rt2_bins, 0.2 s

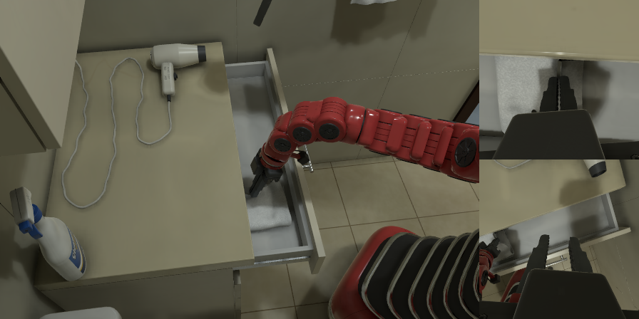R 711 58 415, 29 11 -95, 36 -93 0, 26. L 561 267 50, 18 24 -95, 80 -60 -1, 2. Camera 249 731 992, 35 -45 -82, -79 -61 0

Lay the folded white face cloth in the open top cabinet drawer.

0 128 128 128 128 128 128 173 128 128 128 127 128 128 254
